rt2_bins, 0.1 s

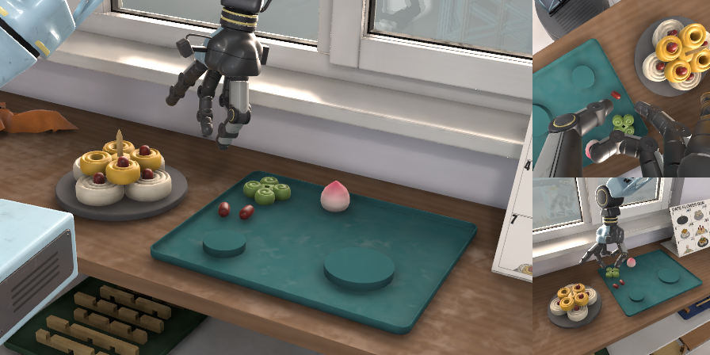R 720 -51 159, -16 13 -98, 64 76 0, 35, tips 0 -26 175, 30 125 156, 0 33 178, -30 -25 119. Camera -548 -597 716, 85 31 -42, 35 -94 2

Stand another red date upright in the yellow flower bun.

0 129 123 126 132 133 138 195 128 128 128 128 128 128 128 128 128 128 128 128
